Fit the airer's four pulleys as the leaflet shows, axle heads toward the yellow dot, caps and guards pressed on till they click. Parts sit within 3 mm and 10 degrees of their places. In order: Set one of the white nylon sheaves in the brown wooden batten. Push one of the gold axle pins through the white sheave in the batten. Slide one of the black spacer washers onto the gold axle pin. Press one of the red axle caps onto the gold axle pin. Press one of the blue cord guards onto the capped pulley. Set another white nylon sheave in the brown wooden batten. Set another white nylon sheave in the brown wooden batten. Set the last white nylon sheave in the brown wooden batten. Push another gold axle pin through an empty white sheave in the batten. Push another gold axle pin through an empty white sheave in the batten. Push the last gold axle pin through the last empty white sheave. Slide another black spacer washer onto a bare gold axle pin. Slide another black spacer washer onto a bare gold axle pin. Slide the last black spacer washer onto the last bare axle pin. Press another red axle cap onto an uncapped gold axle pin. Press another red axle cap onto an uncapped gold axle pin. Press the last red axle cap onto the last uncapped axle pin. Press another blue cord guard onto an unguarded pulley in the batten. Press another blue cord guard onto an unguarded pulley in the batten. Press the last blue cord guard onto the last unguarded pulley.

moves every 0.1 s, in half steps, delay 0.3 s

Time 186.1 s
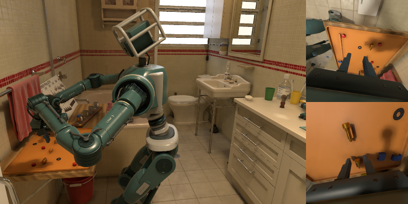C517 R363642540498598520401500487036e408572588 L393613464499592539400501495036e450587400

R500504500
R500508500500500500474
R500508500
hold
hold
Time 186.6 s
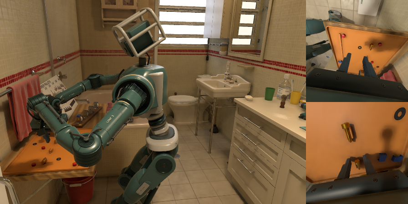C517 R363643540498598520401500487036e408573588 L393613464499592539400501495036e450587400

hold
hold
hold
R500500500500500500494
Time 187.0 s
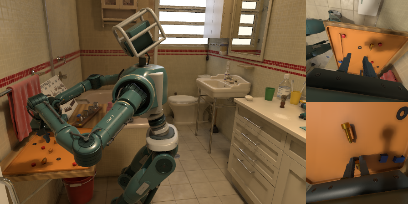C517 R363644540498598520401500487015e408574588 L393613464499592539400501495036e450587400

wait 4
R500484500
R500464500
R507440507500502500500
R516426521500506500500
R528428553501508499500
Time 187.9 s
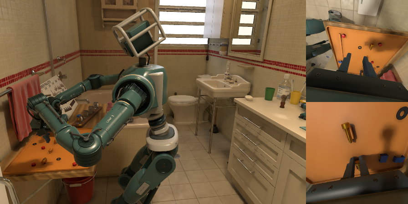C517 R363643540498598520401500487015e408573588 L392613464499592539400501495036e450587400

R540442580501510499500
R547462595500512500500
R550478598500514500500
R547488597500514497500
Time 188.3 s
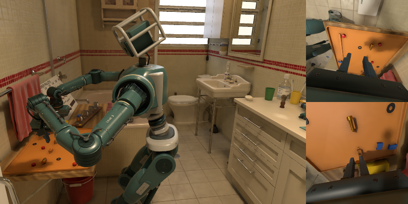C517 R366629546498598521400500491015e409565597 L393613464499592540400501495036e450587400

R543492601500514497500
R544498603501514499500
R546504602501514499500
R544512594501514499500
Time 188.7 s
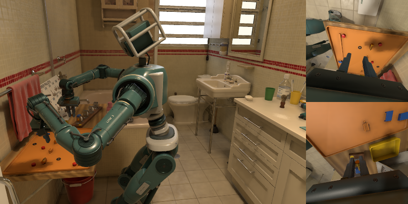C517 R376623566499598520400499500015e416562618 L393613464499592540400501495036e450587400

R541522582500512500500
R527530551500508500500
R510530520
R501520504
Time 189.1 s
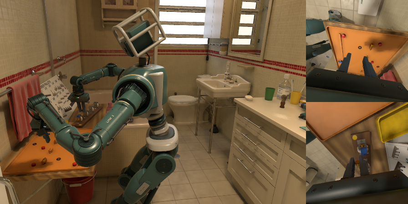C517 R385623588502598521401500510015e429562636 L393613464499592540400501495036e450587400

hold
hold
hold
hold
